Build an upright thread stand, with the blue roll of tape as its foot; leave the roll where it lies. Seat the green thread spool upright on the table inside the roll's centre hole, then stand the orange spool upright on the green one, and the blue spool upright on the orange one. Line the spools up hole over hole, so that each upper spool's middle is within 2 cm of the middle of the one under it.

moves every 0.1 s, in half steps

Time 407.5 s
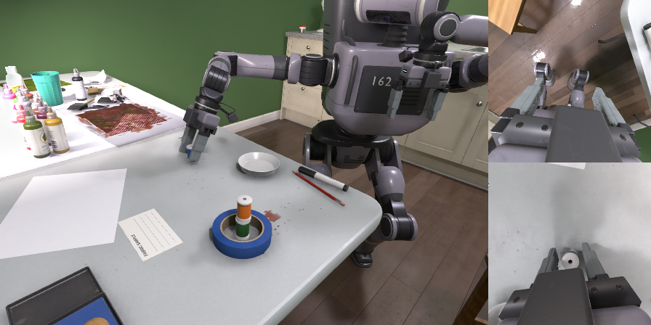C529 R464598433466590473439500579047e485550519 L611566435500600500400500504094e683518438

R500508500
R500504500
R500502500
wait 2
R502502501500500500494
R502502501500500500488
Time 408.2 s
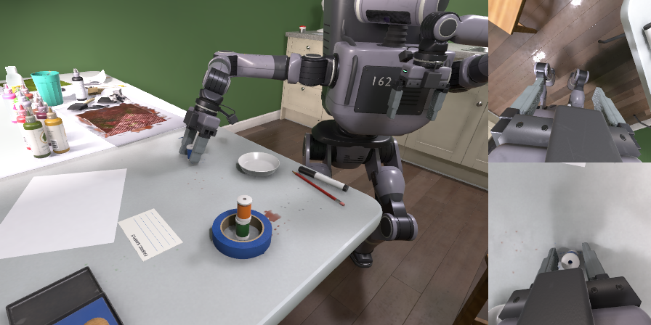C529 R464599432466590473439500579047e485550519 L611566435500600500400500504094e683518438

R500502503
R499502502
R500502500500500500496
hold
R500500500500500500495
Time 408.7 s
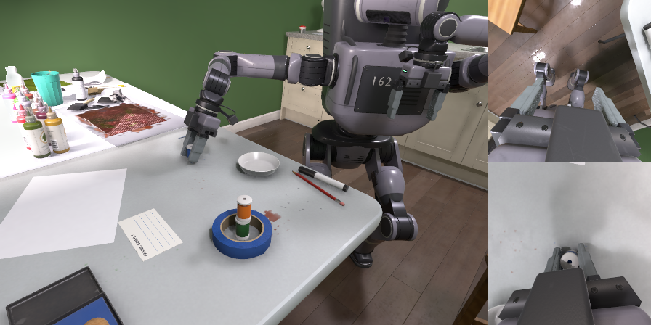C529 R464599433466590473439500579031e485550520 L611566435500600500400500504094e683518438

hold
R500500500500500500490
R500500500500500500490
R500500500500500500490
hold
hold
R500500500500500500514
R500500500500500500506
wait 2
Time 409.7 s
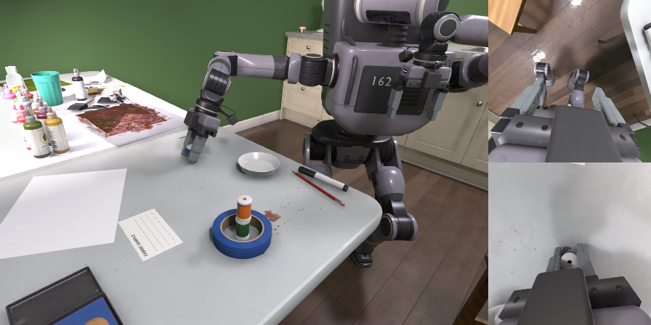C529 R464599433466590473439500579027e485550520 L611566435500600500400500504094e683518438

hold
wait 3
R499502502
R499502502500500500494
hold
hold
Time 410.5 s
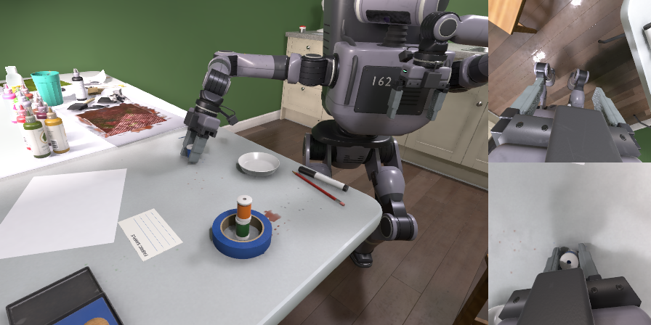C529 R464600433466590473439500579033e485550520 L611566435500600500400500504094e683518438

R500500500500500500504
hold
R500500500500500500508
R500500500500500500490
hold
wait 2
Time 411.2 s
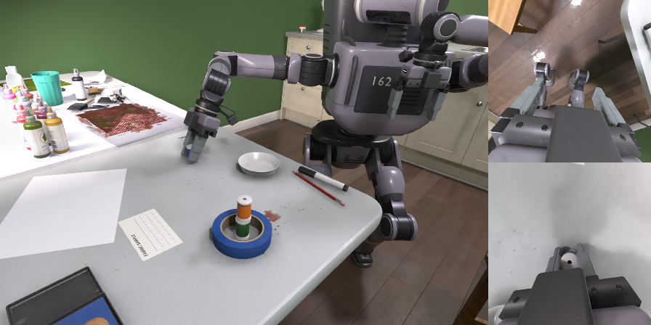C529 R464600433466590473439500579028e485550520 L611566435500600500400500504094e683518438

hold
hold
R501496498
R501490498
R503482497
R501476496
